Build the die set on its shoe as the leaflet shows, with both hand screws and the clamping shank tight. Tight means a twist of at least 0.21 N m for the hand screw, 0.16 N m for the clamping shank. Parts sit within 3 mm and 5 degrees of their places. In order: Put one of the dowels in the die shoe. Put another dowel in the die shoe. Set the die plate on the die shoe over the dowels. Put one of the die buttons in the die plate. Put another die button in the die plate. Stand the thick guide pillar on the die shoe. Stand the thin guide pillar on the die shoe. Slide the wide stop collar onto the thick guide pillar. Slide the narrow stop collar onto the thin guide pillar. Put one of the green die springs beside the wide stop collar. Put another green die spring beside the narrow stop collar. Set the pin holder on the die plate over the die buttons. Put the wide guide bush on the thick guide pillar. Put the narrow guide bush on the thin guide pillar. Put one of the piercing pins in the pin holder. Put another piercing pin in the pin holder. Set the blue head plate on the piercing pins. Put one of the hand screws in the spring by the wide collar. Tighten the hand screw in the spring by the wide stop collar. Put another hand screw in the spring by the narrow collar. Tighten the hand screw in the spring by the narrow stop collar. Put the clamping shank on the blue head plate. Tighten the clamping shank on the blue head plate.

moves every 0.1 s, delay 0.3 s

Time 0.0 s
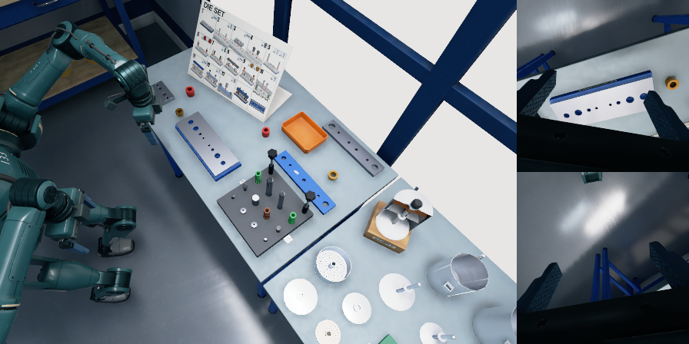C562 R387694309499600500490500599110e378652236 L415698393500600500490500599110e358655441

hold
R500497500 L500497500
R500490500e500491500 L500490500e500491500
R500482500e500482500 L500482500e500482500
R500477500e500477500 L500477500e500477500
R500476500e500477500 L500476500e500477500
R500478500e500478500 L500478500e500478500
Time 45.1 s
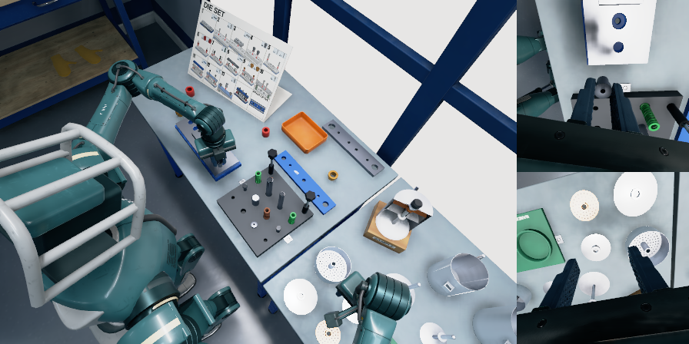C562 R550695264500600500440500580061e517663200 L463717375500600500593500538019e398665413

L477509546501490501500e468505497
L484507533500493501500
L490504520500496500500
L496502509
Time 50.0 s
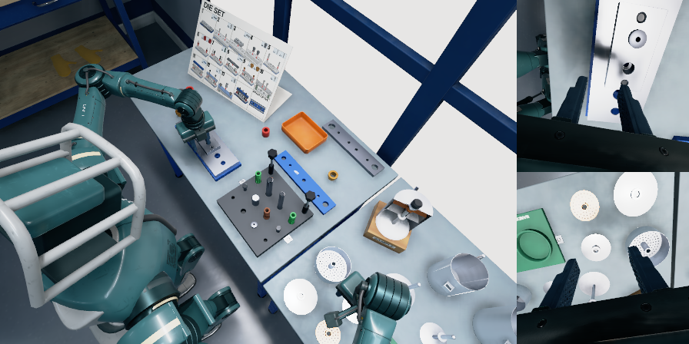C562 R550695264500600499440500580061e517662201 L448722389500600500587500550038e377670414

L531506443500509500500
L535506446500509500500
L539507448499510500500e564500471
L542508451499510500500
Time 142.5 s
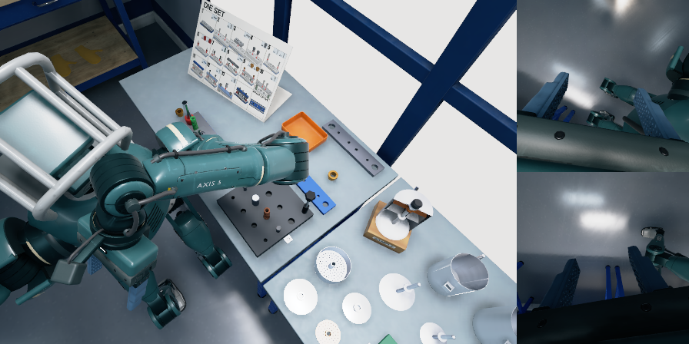C562 R395701170500600499422500562061e335652214 L436634267469585458420500560082e509627322

hold
hold
hold
hold
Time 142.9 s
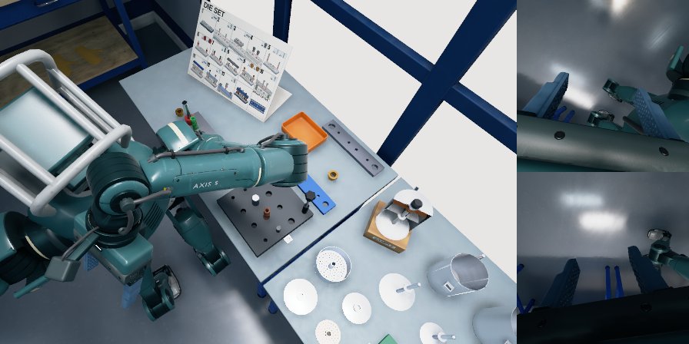C562 R393701171499600500422500563061e333652216 L435634267468585459421500561082e509627322

R504501506500498500520
R509501514500494500500
R517503526500488500500
R525505537500482500500
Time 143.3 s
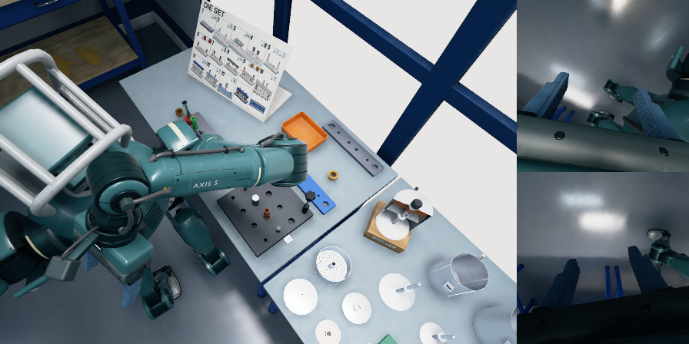C562 R392701171499600500422500563061e333652216 L435634267468585459421500561082e509627322

R531507546500477500500
R535507552500474500500
R536507554500474500500e518494495
R536508554501475500500e523490495
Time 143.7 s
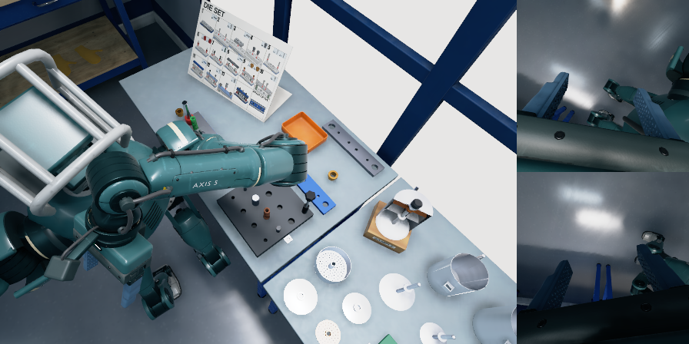C562 R399703182500600499413500549081e333652216 L435634268468585459421500561082e509627322

R536508554501476500500
R536508553501477500500
R536508554501477500500
R536508554500477500500
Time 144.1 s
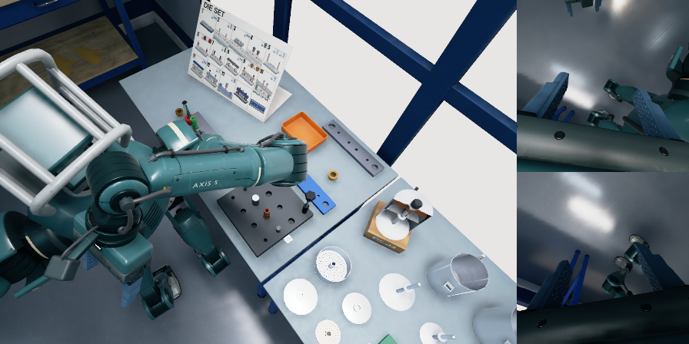C562 R414706204500600499401500514081e340650214 L435634268468585459421500561082e509627322

R536508554500476499500
R536508553501475499500e551495503
R536508553501473500500e555496507
R535509552501472500500e556498511
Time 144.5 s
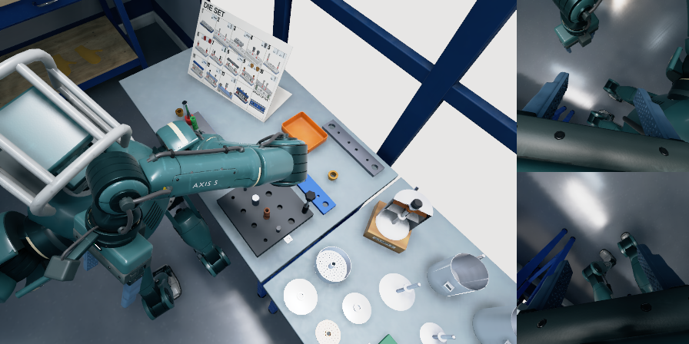C562 R430709227499600499402499479081e357647212 L435634268468585459421500561082e509627322

R533508549501473500500e552502513
R529506543500476499500
R521505531500482499500
R513503518500490499500
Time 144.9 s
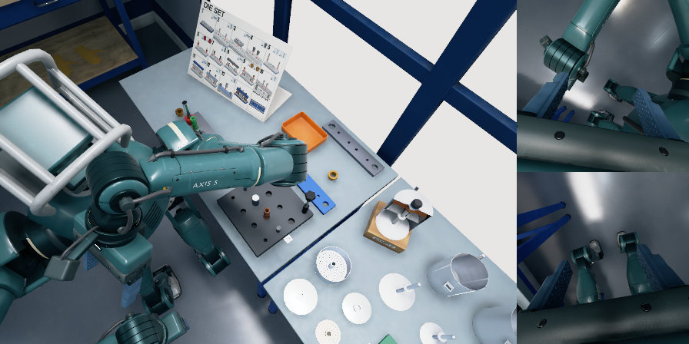C562 R445713250499600500418499443081e380646215 L435634268468585459421500561082e509627322

R506501507500496500500
R502500502
hold
hold
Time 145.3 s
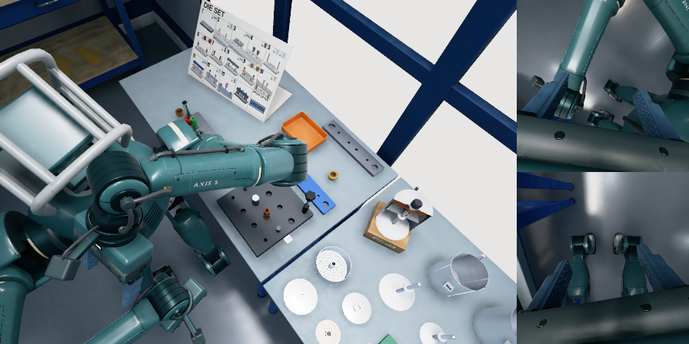C562 R454715265500600499437500423081e396647220 L435634268468585459421500561082e509627322

hold
hold
R500500499
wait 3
B501499503
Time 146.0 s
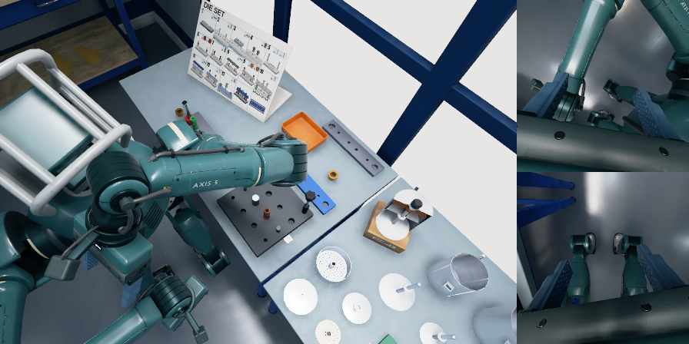C562 R455715265500600500437499422081e396647220 L435634268468585459421500561082e509627322

B501498510
B500497520
B500495532
B500493542
B501491551
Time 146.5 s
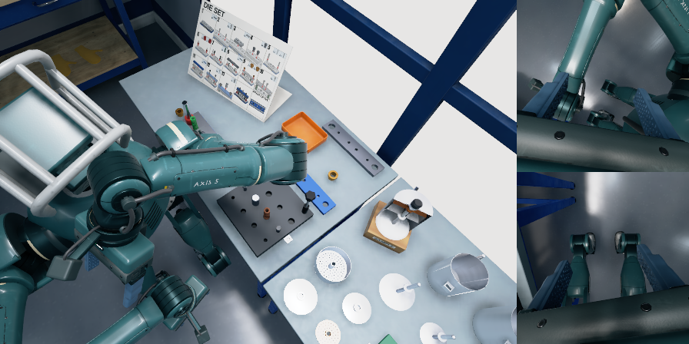C562 R456715265500600500439500421081e399647220 L437634268469585458419500559082e508627324

B501490559
B501489567
B501489573
R500500500 B502488577
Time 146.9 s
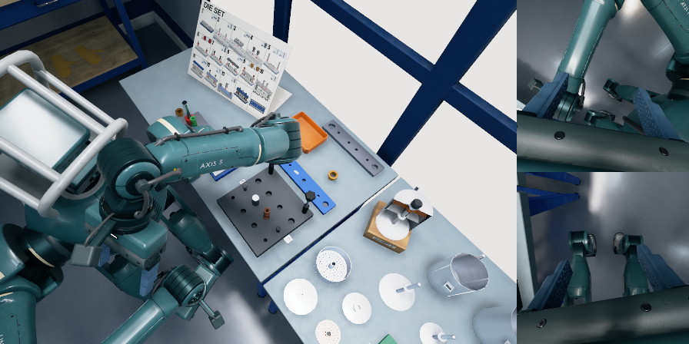C562 R461715271500600500449499414081e408647218 L442634271475585454412500548082e506627334

B502487579
B502487580
B501487580
B501487578
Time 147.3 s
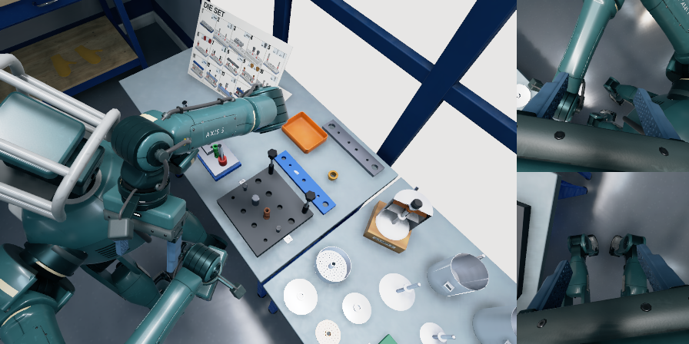C562 R470715284500600499472499404081e433647220 L451634279487585450403500525082e497627358

B501488574
R500500500501500500500 B502489569
B502490563
B501491555
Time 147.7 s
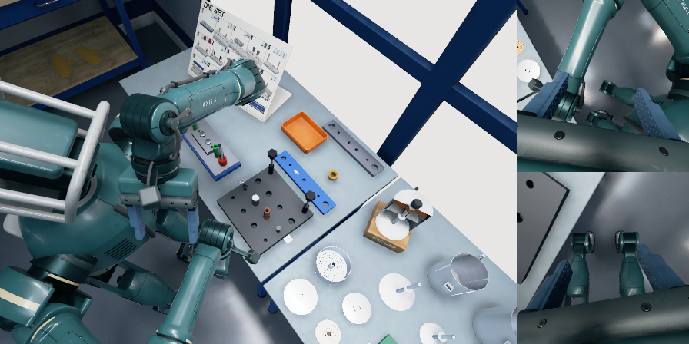C562 R475715296500600499493499400081e449647225 L457634287498585448400500504082e488627372

B500492547
B500494537
B500496527
B500497516
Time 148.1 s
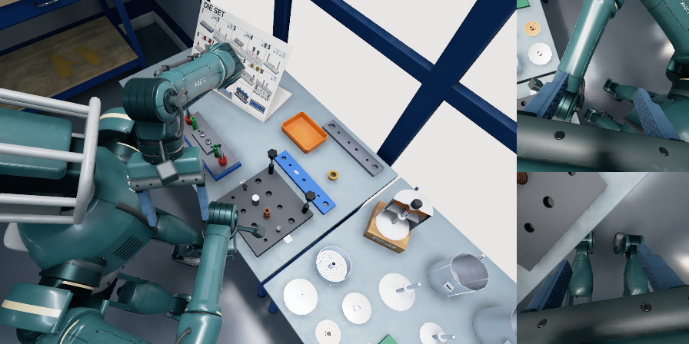C562 R477715307500600500511500401081e465647233 L461634295507585448401500486082e475627384

B500499507
R500500499 B500500504
B501499508
B501498514
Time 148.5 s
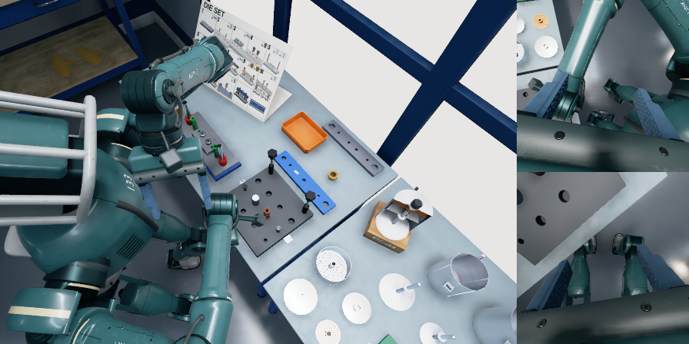C562 R477715311500600500518500402081e472647238 L462634298511585449402500479082e468627389

B500498520
B500498526
B500497531
B501497536
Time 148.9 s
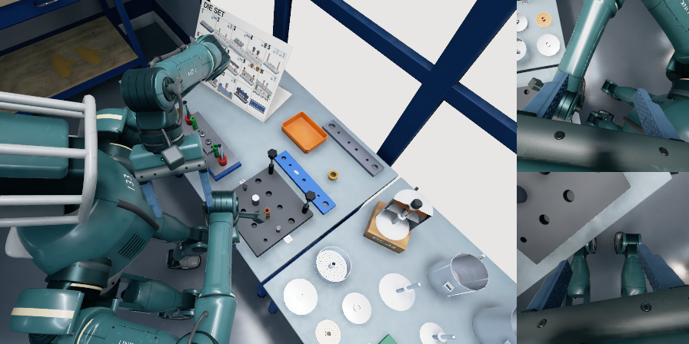C562 R477715313500600500521500402081e474647239 L462634300512585449403500476082e467627391

B501496541
B501496546
B500495551
B500495556
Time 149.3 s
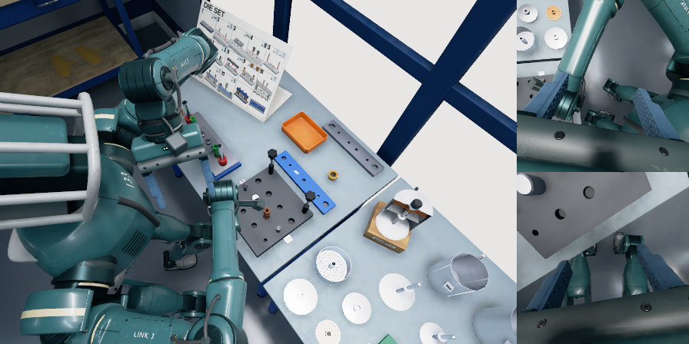C562 R476715322500600500532500405081e482647248 L463634307518585451406500465082e457627398

B501494560
B501494563
B501494567
B501494571
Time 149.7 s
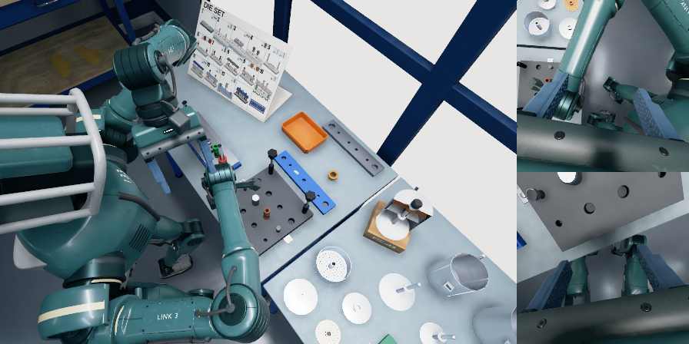C562 R474715331500600500545500411081e489647257 L463634315525585454412500453082e446627403

B502493574
B502493577
B501493579
B501493581
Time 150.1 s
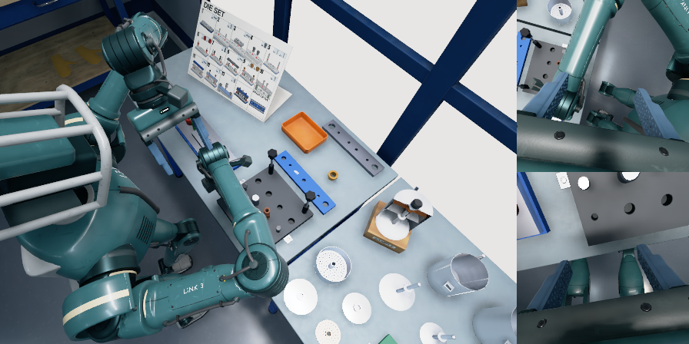C562 R468715347500600500564500424081e501647281 L461634329535585461425500433082e422627411

B501492583
B502492586
B502492586
B502492586
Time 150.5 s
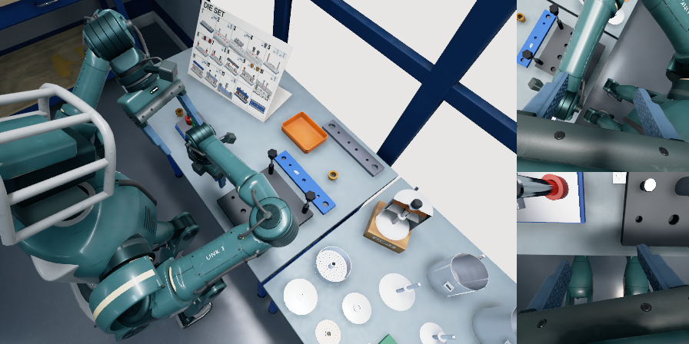C562 R459715360500600500579500439081e505647298 L456634340542585469441500419082e404627412

B501492587
B501493587
B502493586
B502492586
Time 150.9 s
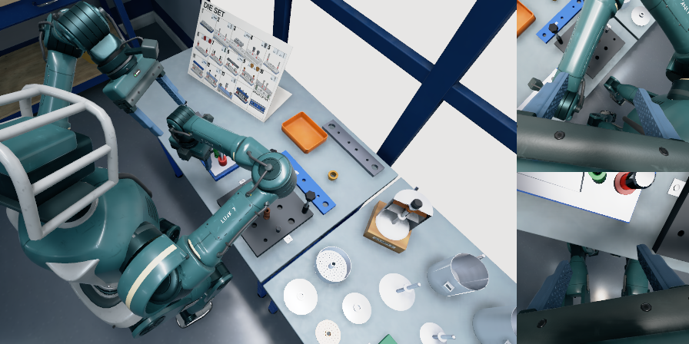C562 R444715374500600500593500464081e504647331 L447634354549585483467500406082e372627407

B502492586
B501492584
B501493582
B501493580
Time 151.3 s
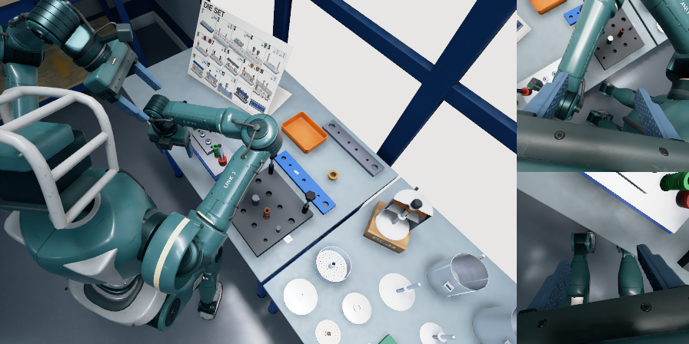C562 R429715381500600500599500486081e499647350 L436634363552585494489500401082e354627399

B502493577
B501493574
B501493572
B501494568
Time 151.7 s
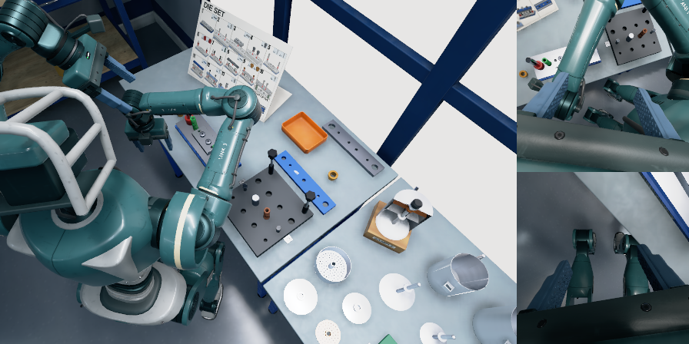C562 R411715385500600500599500511081e486647372 L423634369552585507514500401082e335627384

B501494564
B501495560
B501495557
B501495552
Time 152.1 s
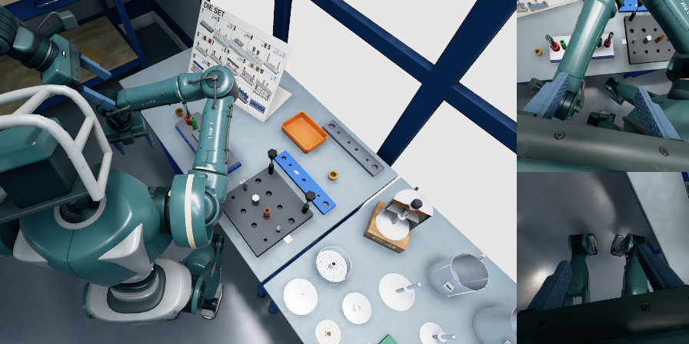C562 R396715384500600500595500531081e472647388 L411634371549585518534500406082e321627367

B501495548
B501496542
B500497537
B500497532
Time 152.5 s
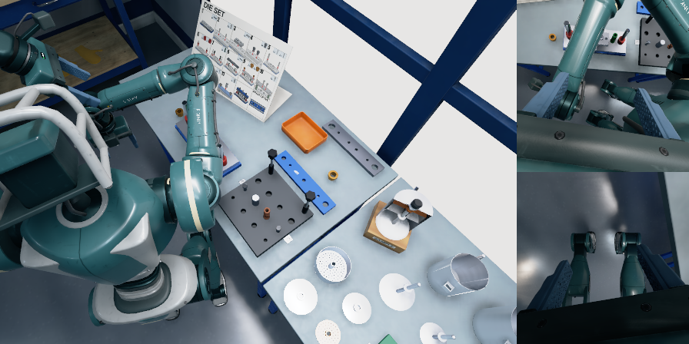C562 R384715382500600500588500547081e458647399 L401634371545585525549500413082e313627352

B500498527
B501498521
B500498516
B500499510
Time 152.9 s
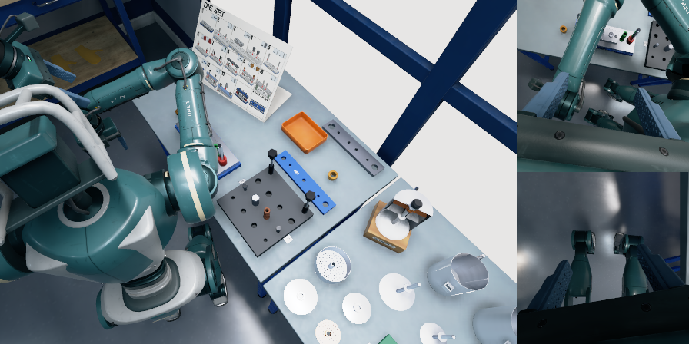C562 R377715379500600500583500556081e448647404 L395634371542585530558500419082e309627341

B500500505
hold
hold
hold
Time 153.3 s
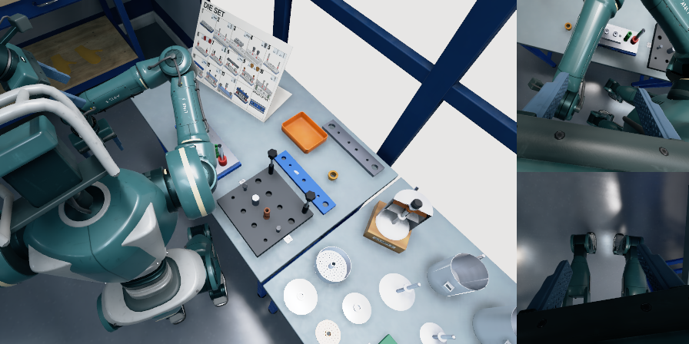C562 R374715378500600500580500559081e443647407 L392634370541585532562500421082e308627336

hold
hold
R506499504
R515498508
R530497515
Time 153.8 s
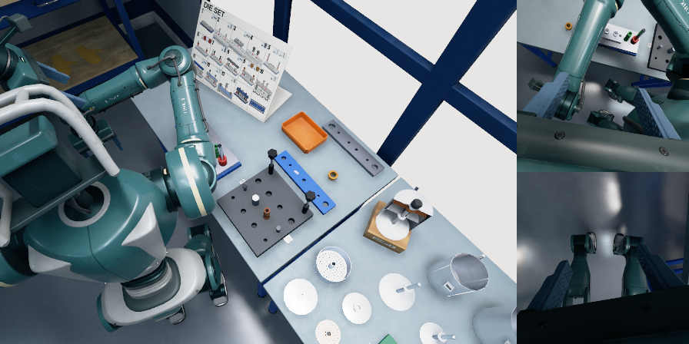C562 R374715378500600500580500559081e443647407 L392634370541585532562500421082e308627336

R543498521
R553499525
R559499525
R562499524
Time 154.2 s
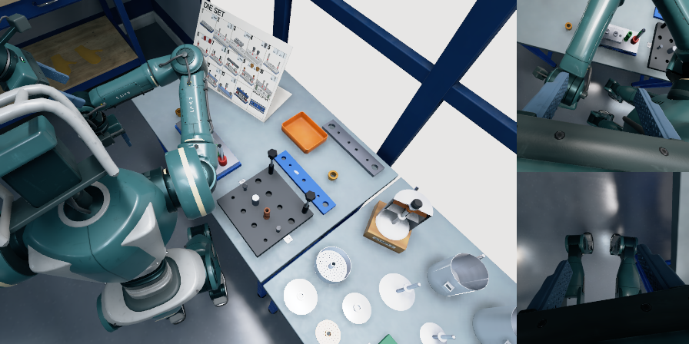C562 R383714383500600500580500559081e450647408 L392634370541585532562500421082e308627336

R562500522e569508482
R563500521501500499500e567510475
R564500519e564515469
R564501517e561518463
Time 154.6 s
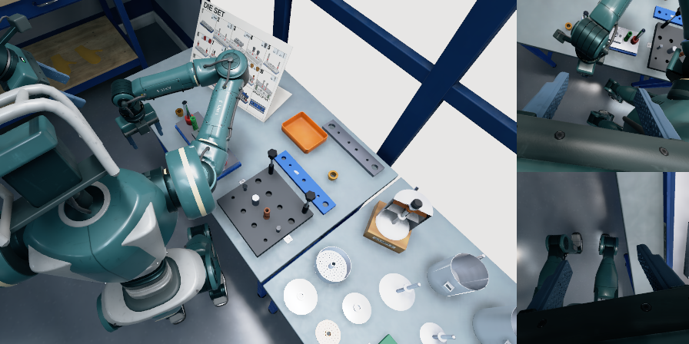C562 R409714393499600499580501559081e479651407 L392634370541585532562500421082e308627336

R565501517
R565501516
R565501514
R566501512
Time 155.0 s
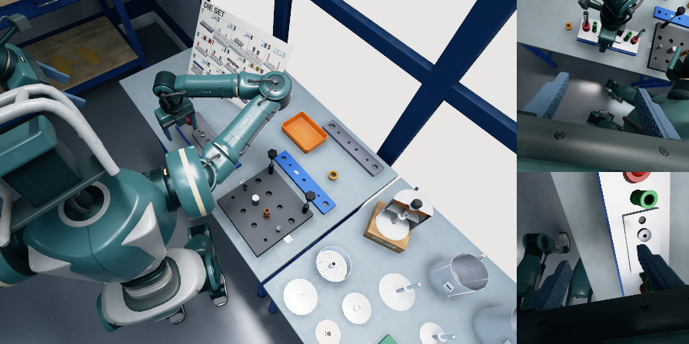C562 R436714401499600500580501559081e507657394 L392634370541585532562500421082e308627336

R566501511
R567501510
R567501509e515522456
R567501508e511522460
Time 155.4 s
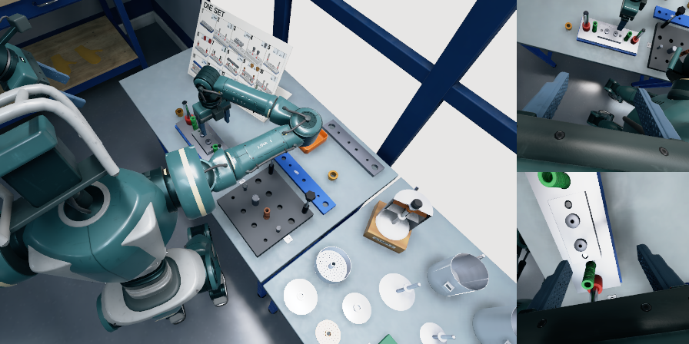C562 R464715407499600500580501559081e527668372 L392634370541585532562500421082e308627336

R567502506e507517465
R567503504e505508469
R568502503e504498473
R568502502e503492477
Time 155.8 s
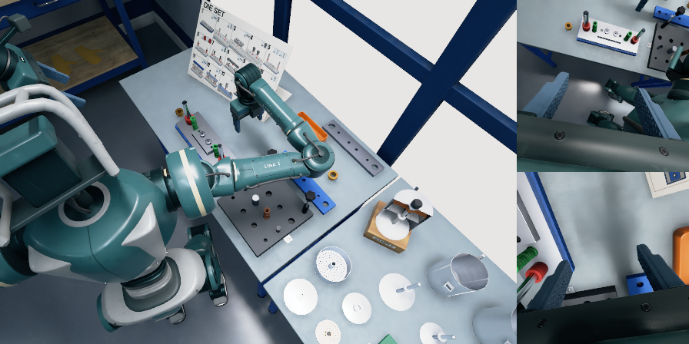C562 R495716410499600499580501560081e535679349 L392634370541585532562500421082e308627336

R568502501e502491482
R567502499
R568503497501501498500
R567503496
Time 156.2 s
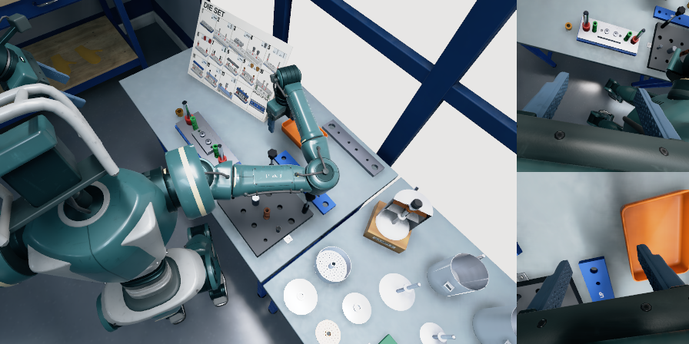C562 R520717411499600499580501559081e536678340 L392634370541585532562500421082e308627336

R567504495e500500501
R567505493
R566506491
R561507490
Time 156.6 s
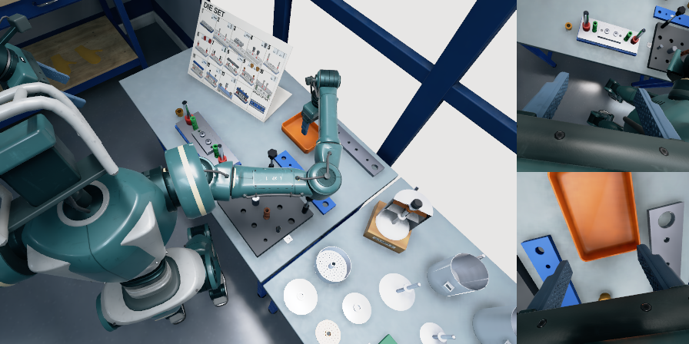C562 R549718409500600500581500559081e537676336 L392634370541585532562500421082e307626336

R552508490
R537508493
R522508497e499502512
R510505500
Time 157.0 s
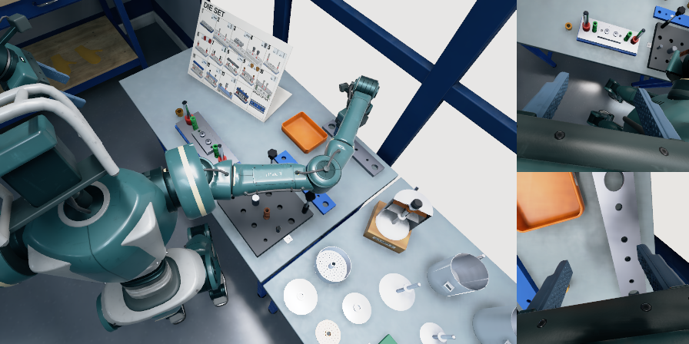C562 R575721404500600500581501559081e537674340 L392634370541585532562500421082e308626336

hold
hold
hold
R500507501
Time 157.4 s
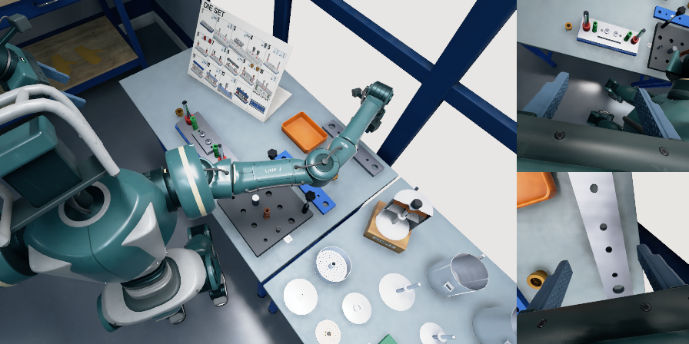C562 R584724402500600500581500559081e536674345 L392634370541585532562500421082e308627336

R501514502500499500500
R502521504
R502526505
R501528503
R501527501
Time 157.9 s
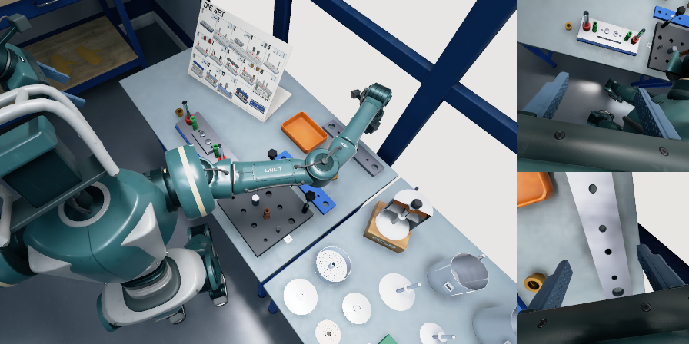C562 R584727403500600500581500559081e536675345 L392634370541585532562500421082e308627336

R500520500
R500513500
R500507500
R500504500
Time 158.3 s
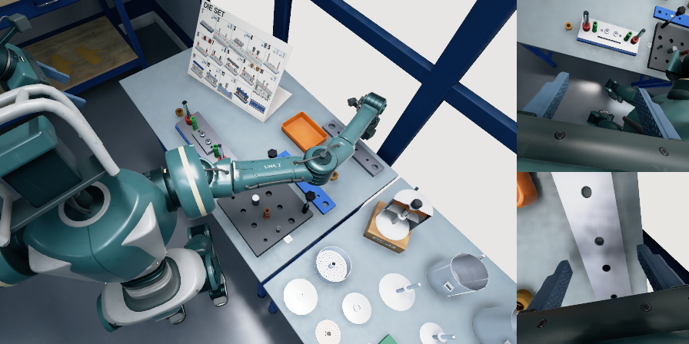C562 R585738404500600500580500560081e536676347 L392634370541585532562500421082e308627336

hold
hold
R500500501500500500460
R500500500500500500460
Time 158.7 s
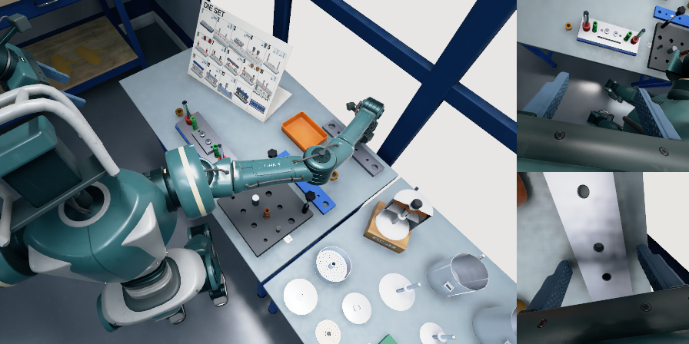C562 R585742404500600500580500560081e536676348 L392634370541585532562500421082e308627336

R500500500500500500460
hold
hold
R500500500500500500460
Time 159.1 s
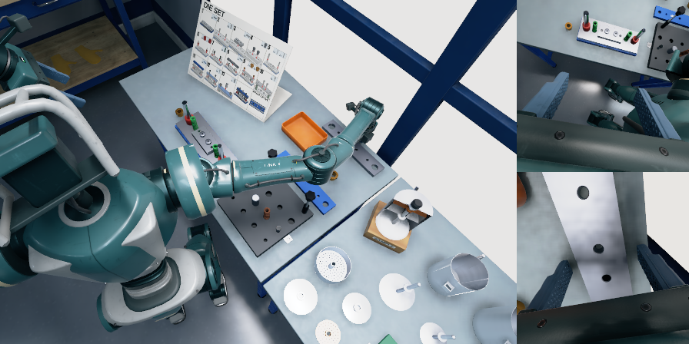C562 R585742404500600500580500560081e535676348 L392634370541585532562500421082e308627336

R500500500500500500460
R500500500500500500460
R500500500500500500490
R500500500500500500490
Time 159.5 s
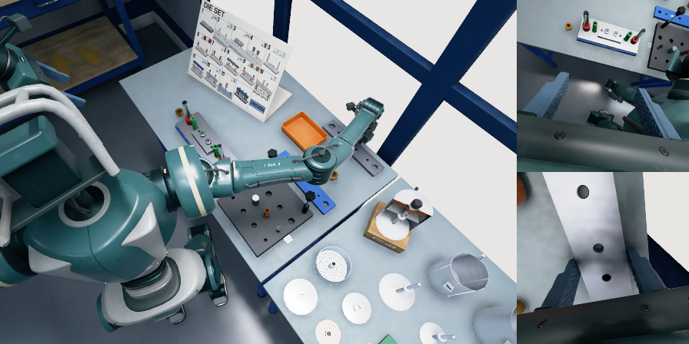C562 R585742404500600500580500560056e535676348 L392634370541585532562500421082e308627336

R500500500500500500490
hold
hold
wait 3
R500497500
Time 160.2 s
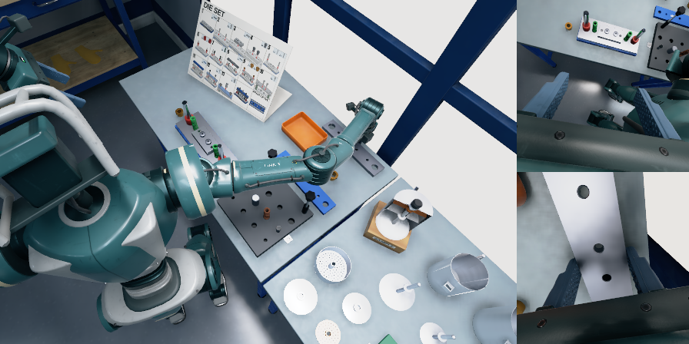C562 R585742404500600500580500560056e535676348 L392634370541585532562500421082e308627336

R500493500
R500489500
R499486501
R498488501
R499488500
